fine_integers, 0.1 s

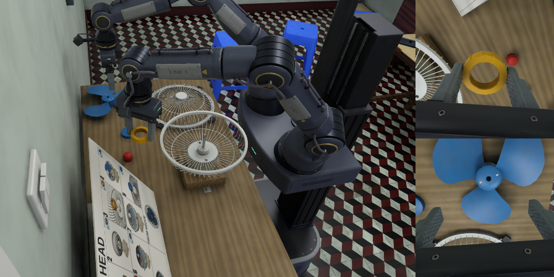R 618 -290 932, 0 0 -100, 1 -100 0, 110. L 558 77 990, 0 0 -100, 83 -56 0, 54. Base. Camera 623 794 1678, -25 -67 -70, -96 27 9
61787,-29040,93214,31413,174,-25,11000,55829,7741,98987,27689,14787,66,5392,0,0,0

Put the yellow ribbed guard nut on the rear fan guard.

61818,-29027,93202,31406,174,-18,11000,52817,8043,99716,27268,15583,45,3308,5,7,6
